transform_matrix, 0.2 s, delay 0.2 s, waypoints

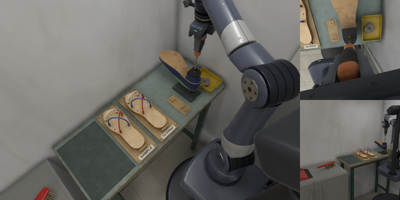R 386 -178 329, 1 -1 -100, 15 -99 1, 29. Base. Camera 56 363 884, 43 -35 -83, -70 -71 -7
matrix: 0.988 0.151 0.014 0.386 0.151 -0.988 -0.011 -0.178 0.012 0.013 -1.000 0.329; gripper: 0.029
base: 0.000 0.000 0.000

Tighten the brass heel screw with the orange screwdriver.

matrix: 0.830 -0.558 0.001 0.385 -0.558 -0.830 -0.005 -0.176 0.004 0.004 -1.000 0.324; gripper: 0.000
base: 0.000 0.000 0.001
